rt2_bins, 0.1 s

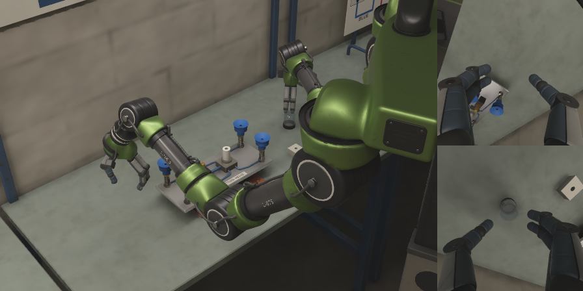R 503 -653 95, -2 6 -100, -33 94 6, 58, tips 0 -38 146, 12 37 147, -12 37 147. L 689 54 207, -7 -1 -100, 98 17 -7, 64, tips 0 41 145, 12 -40 146, -12 -40 146. Base. Camera -142 1070 1284, 38 -70 -60, -89 -46 -2

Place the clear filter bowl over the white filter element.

0 128 128 128 128 128 128 139 128 128 128 128 128 128 128 128 128 128 128 128 128 128 128 125 128 128 128 128 128 128 128 128 128 128 128 128
